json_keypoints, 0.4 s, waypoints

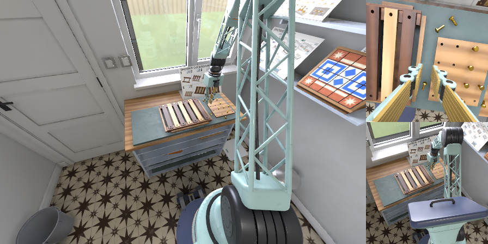R 772 -283 109, 1 1 -100, 0 -100 -1, 25. Camera 55 185 749, 64 -21 -74, -32 -95 0
{"arm": {"points": [770.9, -283.6, 228.6, 771.6, -260.6, 108.7, 771.7, -305.2, 108.5]}}

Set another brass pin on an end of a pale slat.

{"arm": {"points": [728.9, -364.4, 218.4, 728.4, -342.1, 98.4, 728.6, -386.7, 98.5]}}
